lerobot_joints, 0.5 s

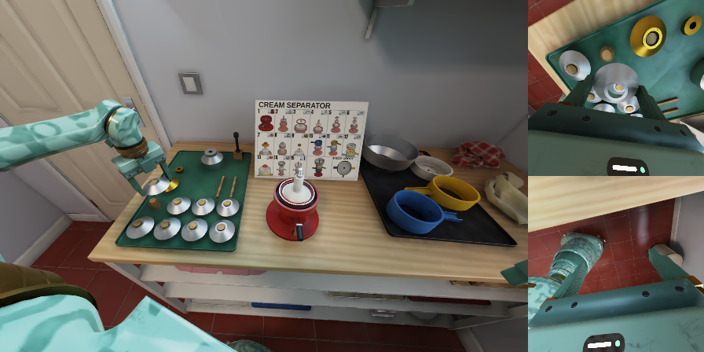R joints 96 71 -73 119 -131 131 -21, 399 -340 216, 0 0 -100, 37 -93 0, 110. L joints 106 91 -103 109 -124 104 61, 371 495 116, 1 0 -100, 97 -25 1, 76. Torso joints 328. Base. Head 23 43. Camera 146 32 509, 67 28 -68, 39 -92 0
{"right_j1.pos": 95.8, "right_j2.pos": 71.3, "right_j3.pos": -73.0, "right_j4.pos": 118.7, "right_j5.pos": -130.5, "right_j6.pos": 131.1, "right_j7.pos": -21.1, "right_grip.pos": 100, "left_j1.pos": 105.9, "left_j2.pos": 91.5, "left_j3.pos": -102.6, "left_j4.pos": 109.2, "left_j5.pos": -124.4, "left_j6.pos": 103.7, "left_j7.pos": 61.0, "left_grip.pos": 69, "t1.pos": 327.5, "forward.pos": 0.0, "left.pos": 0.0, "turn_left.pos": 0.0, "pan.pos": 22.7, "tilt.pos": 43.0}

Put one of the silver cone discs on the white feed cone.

{"right_j1.pos": 95.2, "right_j2.pos": 71.2, "right_j3.pos": -72.4, "right_j4.pos": 118.7, "right_j5.pos": -130.8, "right_j6.pos": 131.4, "right_j7.pos": -21.2, "right_grip.pos": 100, "left_j1.pos": 116.2, "left_j2.pos": 71.9, "left_j3.pos": -101.2, "left_j4.pos": 110.0, "left_j5.pos": -121.0, "left_j6.pos": 116.2, "left_j7.pos": 78.2, "left_grip.pos": 63, "t1.pos": 327.9, "forward.pos": 0.1, "left.pos": 0.2, "turn_left.pos": 0.0, "pan.pos": 22.7, "tilt.pos": 43.0}
